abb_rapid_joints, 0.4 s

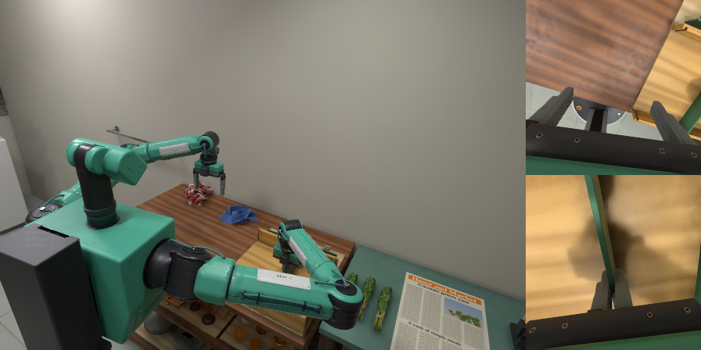R joints 63 75 -71 116 -99 87 -132, 482 -415 65, 0 0 -100, -15 -99 0, 5. L joints 101 11 -76 88 -79 106 -100, 545 -36 325, 0 0 -100, 0 -100 0, 110. Torso joints 607. Base. Camera -439 -625 912, 86 31 -41, 36 -93 5
T_ROB_R: MoveAbsJ [63.3,75.1,-70.6,115.5,-99.1,86.9,-131.6], vmax, fine, tool0;
T_ROB_R: g_MoveTo 5.4;
T_ROB_L: MoveAbsJ [101.0,11.4,-75.9,88.2,-79.4,106.4,-100.4], vmax, fine, tool0;
T_ROB_L: g_MoveTo 110.0;
Set_torso [607.2];
Set_base [0.0,0.0,0.0];

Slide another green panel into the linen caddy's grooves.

T_ROB_R: MoveAbsJ [62.8,75.0,-70.9,115.2,-99.4,86.4,-131.8], vmax, fine, tool0;
T_ROB_R: g_MoveTo 0.4;
T_ROB_L: MoveAbsJ [101.0,11.3,-75.9,88.0,-79.5,106.4,-100.5], vmax, fine, tool0;
